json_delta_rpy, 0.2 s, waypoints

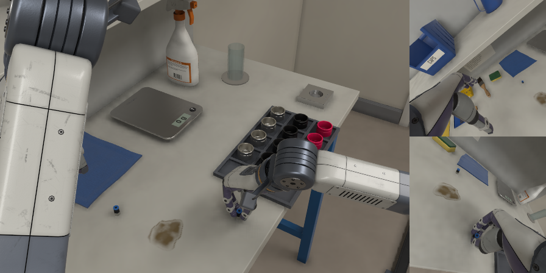R 492 -416 20, 0 0 -100, 98 -21 0, 5, tips 15 35 125, 24 55 126, 7 56 126, -10 40 66, -22 39 59. L 614 -116 368, 0 0 -100, -100 0 0, 96, tips 15 12 123, 21 -106 124, 4 -106 125, -13 -107 122, -28 -104 102. Camera 228 105 709, 43 -64 -64, -84 -54 -2

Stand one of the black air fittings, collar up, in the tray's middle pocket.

{"right": {"position": {"x": 0.1, "y": -0.1, "z": 8.8}, "grip": 0.00, "thumb": {"thumb_x": 1.0, "thumb_y": 8.7, "thumb_z": -2.5}, "index": {"index_x": -1.0, "index_y": -2.6, "index_z": -1.6}, "middle": {"middle_x": -0.5, "middle_y": -2.1, "middle_z": -1.5}, "ring": {"ring_x": 0.0, "ring_y": 0.0, "ring_z": -3.0}, "little": {"little_x": 1.0, "little_y": 0.0, "little_z": -3.0}}, "left": {"position": {"x": -0.1, "y": 0.0, "z": 0.0}}}
